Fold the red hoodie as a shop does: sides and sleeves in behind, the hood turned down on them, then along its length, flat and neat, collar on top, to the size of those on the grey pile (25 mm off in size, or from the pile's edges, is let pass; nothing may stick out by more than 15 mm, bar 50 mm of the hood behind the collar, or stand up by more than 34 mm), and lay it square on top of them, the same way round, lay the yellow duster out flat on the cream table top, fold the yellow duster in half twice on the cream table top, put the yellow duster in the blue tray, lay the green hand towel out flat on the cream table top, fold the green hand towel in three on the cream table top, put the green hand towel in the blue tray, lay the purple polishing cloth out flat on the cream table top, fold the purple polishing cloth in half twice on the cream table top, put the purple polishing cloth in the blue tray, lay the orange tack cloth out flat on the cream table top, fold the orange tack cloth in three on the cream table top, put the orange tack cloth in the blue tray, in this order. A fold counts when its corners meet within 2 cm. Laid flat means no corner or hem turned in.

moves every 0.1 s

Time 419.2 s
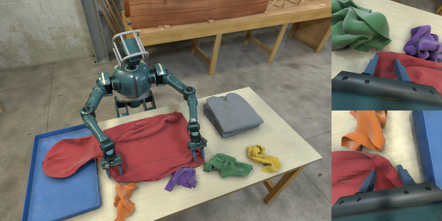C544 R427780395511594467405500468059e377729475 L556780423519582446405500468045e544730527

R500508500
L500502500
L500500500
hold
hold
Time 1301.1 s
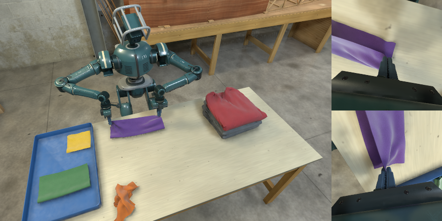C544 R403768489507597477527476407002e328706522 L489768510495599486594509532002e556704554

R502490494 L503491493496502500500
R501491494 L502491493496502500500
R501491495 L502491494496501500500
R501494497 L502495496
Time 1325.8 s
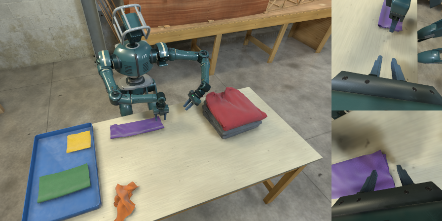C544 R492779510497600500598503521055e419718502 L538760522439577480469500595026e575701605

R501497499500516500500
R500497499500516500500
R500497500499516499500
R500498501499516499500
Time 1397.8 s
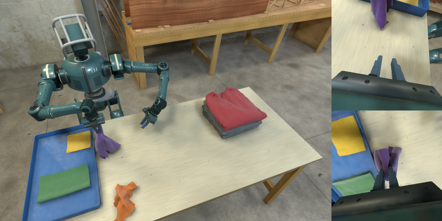C544 R400735443506600502595494530011e324697448 L460760477439577480469500595026e497701561

R485501495502501495500
R485504495502500494500
R483508494502500494500
R483511494502500493500
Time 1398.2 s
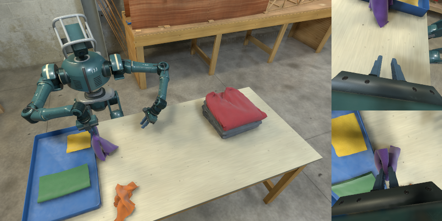C544 R394737440514599505595485529011e314701447 L460760477439577480469500595026e497701561

R482510493502500493500
R482510493502500493500
R482511494502500493500
R484512495502500493500
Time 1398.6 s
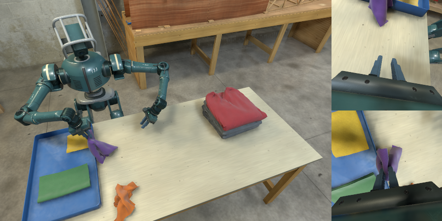C544 R386742437525597508592474528011e301707448 L460760477439577480469500595026e497701561

R486513495502500493500
R487513495502500494500
R488513496502500494500
R487513496502500494500
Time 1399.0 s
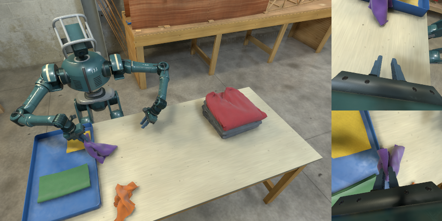C544 R380748435535593511589464527011e291712451 L460760477439577480469500595026e497701561

R486513495502500494500
R487513495502500493500
R487513496502501493500
R485513496502501493500
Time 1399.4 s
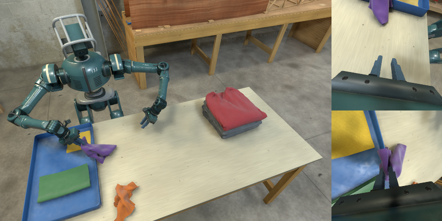C544 R374753433544589514585454525011e282717455 L460761477439577480469500595026e497701561

R484514495502500493500
R484515495502500493500
R485514495502500493500
R485514496502500493500
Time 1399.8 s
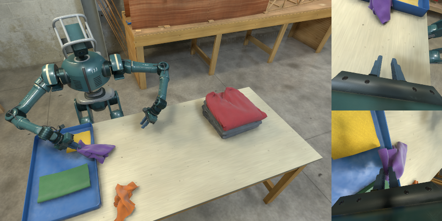C544 R367760431553583516579444524011e274720461 L460760477439577480469500595026e497701561

R485514496501500494500
R490508497501500496500
R497502499
hold
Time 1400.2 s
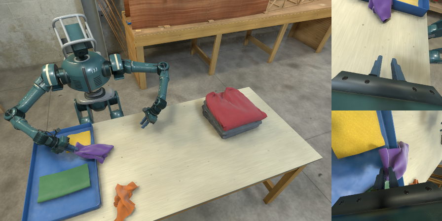C544 R363763430559579518576439523011e270722464 L460760477439577480469500595026e497701561

hold
hold
L485506487498500506481
L471512475496501512500
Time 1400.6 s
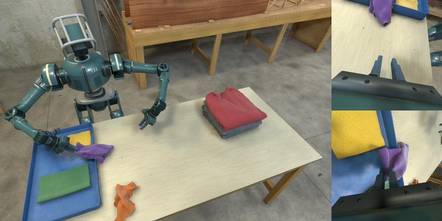C544 R363763430558579518576439523011e270722464 L456762474434572478469500595021e497702559

L467515471496501514500
L467515471496501514500
L466514471496501514500
L465514470496500514500
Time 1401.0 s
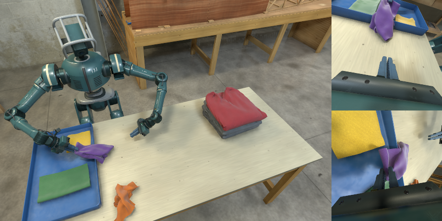C544 R363763430558579518576439523011e270722464 L443768462421557476471499596004e494712545

L467514472496500514500
L470512475496500513500
L482507485497500507500
L494502495
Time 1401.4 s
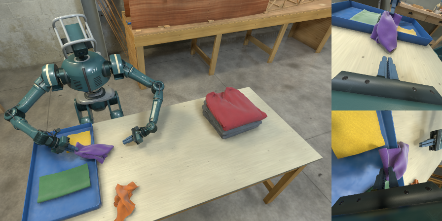C544 R363763430558579518576439523011e270722464 L431773451413541474471500596004e487722535

hold
hold
R509491504499500503500 L511494505e505493505
R518482507498500507500 L521488509
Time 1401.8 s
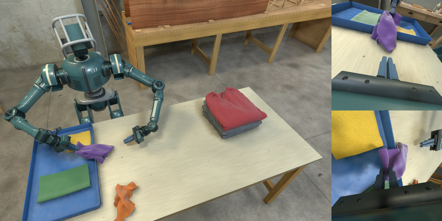C544 R365761431556581517578442523011e271721463 L434771453413542474471500596004e488721536

R522478507497500509500 L525485510
R522478506497500509500 L523485510500500501500
R521478506498500509500 L523485509
R521477507498500508500 L524485510500500500516
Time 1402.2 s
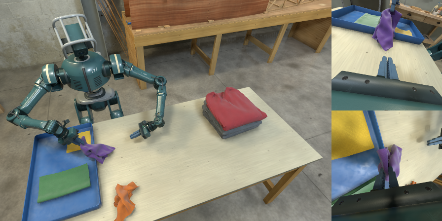C544 R375751434544589514585454525011e281717456 L444765457413541474471500596004e491717542

R521478508498500507500 L524482509500500501500
R520478509498500507500 L521478509499500503500
R519478508498500507500 L520478509499500503500
R518478507498500506500 L520478510499501503500
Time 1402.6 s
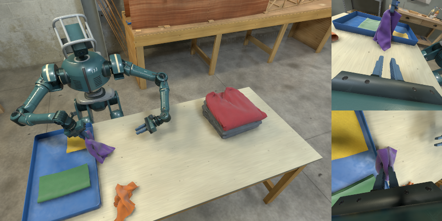C544 R384741438534593510589464527011e293710450 L454755462411538473471500596020e494713547

R517478507498500506500 L520477510499501503500
R517478508498500506500 L518479509499500503500
R518478508498500506500 L511487505
R518478508498500506500 L503496502
